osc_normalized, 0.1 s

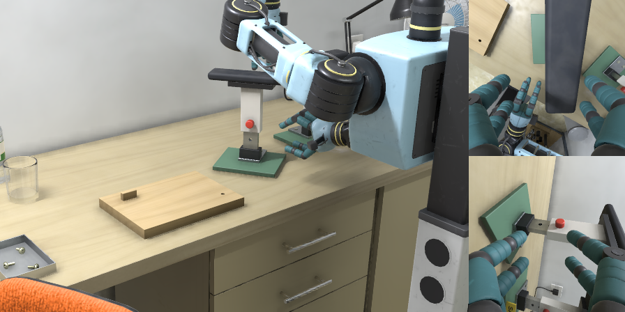R 430 -21 125, 95 21 -25, 22 15 96, 46, tips 19 -31 131, 19 31 131, -19 31 131, -19 -31 131. L 519 -10 303, 0 -2 -100, 56 -83 2, 86, tips 18 51 131, 19 -51 131, -19 -51 131, -19 51 131. Base. Camera -780 1202 752, 70 -60 -37, -64 -77 2

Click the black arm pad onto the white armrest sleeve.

[0.000, 0.000, 0.000, 0.000, 0.000, 0.000, 0.17, 0.000, 0.000, 0.000, 0.000, 0.000, 0.000, 0.000, 0.000, 0.000, 0.000, 0.000, 0.000, -0.008, 0.004, 0.004, 0.000, 0.000, 0.000, -0.54, 0.000, 0.000, 0.000, 0.000, 0.000, 0.000, 0.000, 0.000, 0.000, 0.000, 0.000, 0.000, 0.000, 0.000, 0.000]
